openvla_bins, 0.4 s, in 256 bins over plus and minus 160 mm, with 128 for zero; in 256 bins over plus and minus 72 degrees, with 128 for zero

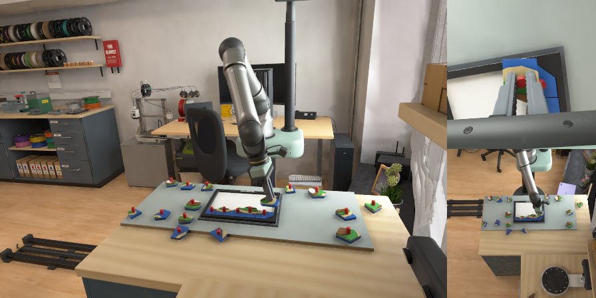R 156 156 960, 31 93 22, -33 32 -89, 10. Base. Camera 544, -6 -95 -31

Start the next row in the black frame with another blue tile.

120 132 144 126 118 122 1 128 128 128
